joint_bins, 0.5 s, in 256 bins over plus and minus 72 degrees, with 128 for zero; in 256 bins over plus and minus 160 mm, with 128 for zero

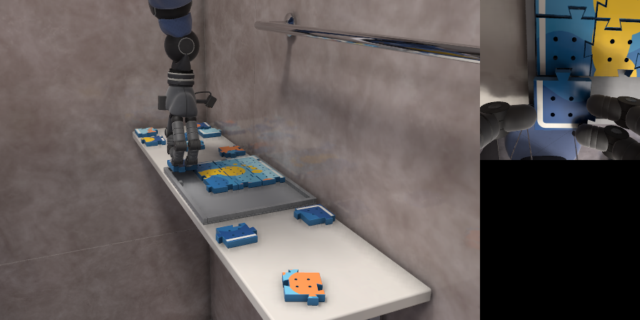R joints 116 18 -128 112 -58 18 -89, 660 -52 35, -9 -6 -99, -2 -100 6, 41, tips 0 -34 160, 15 34 161, -15 26 159. Torso joints 581. Base. Camera 393 -1073 403, 36 87 -33, 92 -38 0

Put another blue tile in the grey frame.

125 130 131 128 125 125 128 42 128 132 126 128 125 126 128 125 127 128 128 128 128
